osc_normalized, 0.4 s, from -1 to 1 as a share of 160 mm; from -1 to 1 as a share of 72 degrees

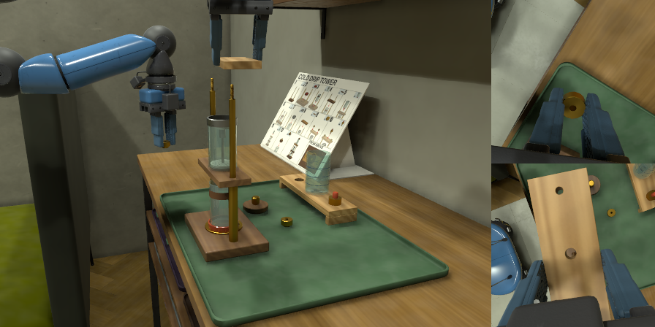R 744 -51 353, 6 33 -94, 99 -17 0, 57. L 665 256 148, 0 0 -100, 93 38 0, 22. Base. Camera 519 -718 378, 32 90 -29, 94 -34 0

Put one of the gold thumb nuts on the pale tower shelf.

[-0.066, 0.181, -0.120, -0.001, -0.005, 0.119, -0.01, 0.000, 0.000, 0.000, 0.000, 0.000, 0.000, 1.00, 0.000, 0.000, 0.000]
